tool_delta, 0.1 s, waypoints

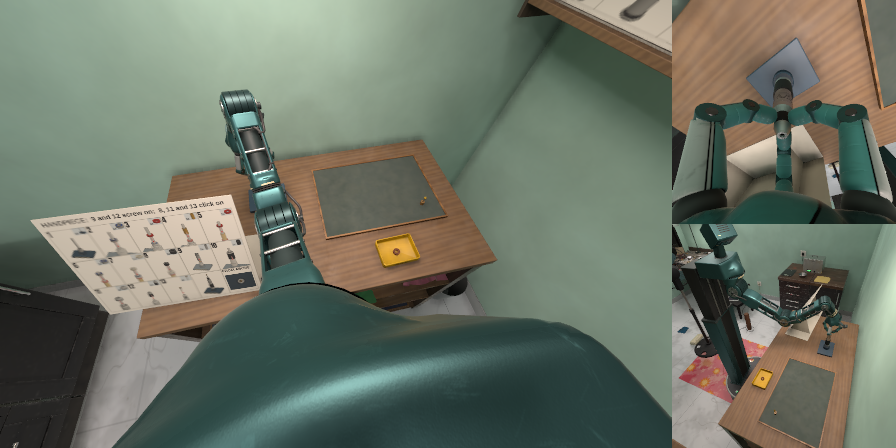R -251 514 516, 0 100 0, 63 0 -77, 17, tips 0 -18 137, 13 7 136, -15 9 137. Base. Camera 1494, 0 86 52, 100 0 0

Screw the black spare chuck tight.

R499499500500500456504t500497499i503501499m498501499 B500500500
